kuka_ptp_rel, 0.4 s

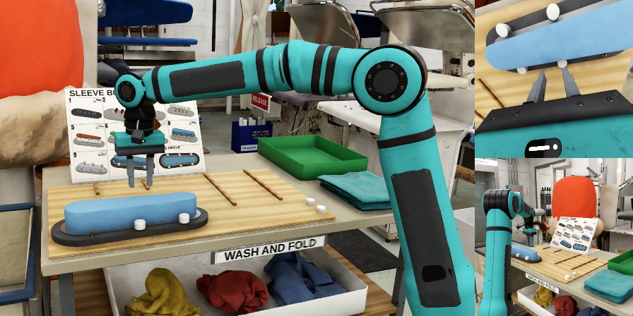R joints -13 14 88 0 78 44, 778 170 108, 0 0 -100, 50 86 0, 32. Base. Camera -37 863 490, 58 -76 -29, -79 -61 4

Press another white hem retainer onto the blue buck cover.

PTP_REL {A1 6.15, A2 -7.01, A3 8.85, A4 0.14, A5 -1.80, A6 -8.31}
